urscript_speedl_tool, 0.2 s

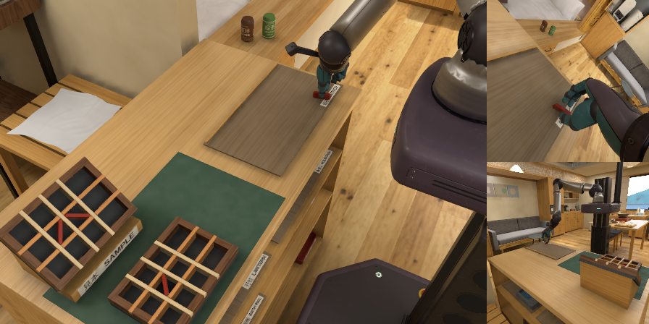R 223 773 1006, 0 100 0, 25 0 97, 20, tips 15 29 124, 24 65 125, 6 64 125, -10 40 66, -21 39 59. Base. Camera 810, 0 73 69, 100 0 0

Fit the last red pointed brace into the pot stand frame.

speedl(in_tool([-0.004, 0.002, 0.033, 0.00, 0.00, 0.00]), a=5)
rq_move(206)
set_thumb([0.004, 0.014, -0.002])
set_index([0.000, -0.011, -0.002])
set_middle([-0.002, -0.011, -0.004])
set_ring([0.000, 0.002, -0.005])
set_little([0.000, 0.000, 0.000])
set_base([0.000, 0.000, 0.00])
